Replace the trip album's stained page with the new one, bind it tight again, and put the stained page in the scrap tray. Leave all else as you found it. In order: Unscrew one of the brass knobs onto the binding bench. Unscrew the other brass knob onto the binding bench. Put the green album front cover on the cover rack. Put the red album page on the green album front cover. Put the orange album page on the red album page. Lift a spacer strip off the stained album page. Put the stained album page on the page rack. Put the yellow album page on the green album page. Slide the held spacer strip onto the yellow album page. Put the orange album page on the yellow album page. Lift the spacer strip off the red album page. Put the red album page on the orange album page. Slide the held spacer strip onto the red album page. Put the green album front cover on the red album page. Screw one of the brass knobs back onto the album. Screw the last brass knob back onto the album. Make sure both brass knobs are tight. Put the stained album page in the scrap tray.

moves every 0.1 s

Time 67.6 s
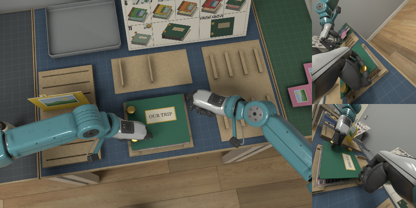C572 R530723317467594510421466552000t521544580i518546624m506543574e600671242 L486733296499600500401499483007t517469606i519438608m507455563e396677268

L498501500500458500500e489507497
L499501500500457500500
L499501500500456500500
L499501500500455500500
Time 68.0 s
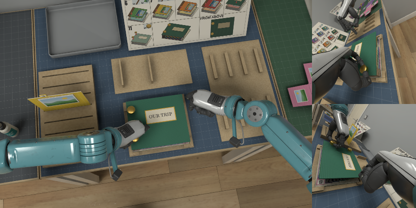C572 R530723317467594510421467552000t521544580i518546624m506543574e600671242 L485733296499600499430499428007t517469606i519438608m507455563e395679268

L499501500500455500500
L499501500500455500500
L500501500501455500500
L500500500500454500500e540506501
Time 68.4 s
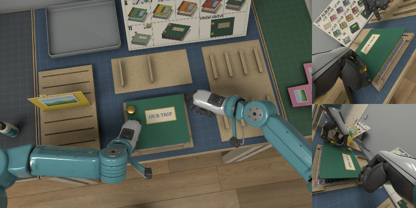C572 R529723317467594510421467552000t521544580i518546624m506543574e600671242 L485733296501600500489500401007t517469606i519438608m507455563e406683269

L500501500500454501500e542500500
L500501500500456501500
L500501500500464501500
L500501500499474501500t503488494e524498498
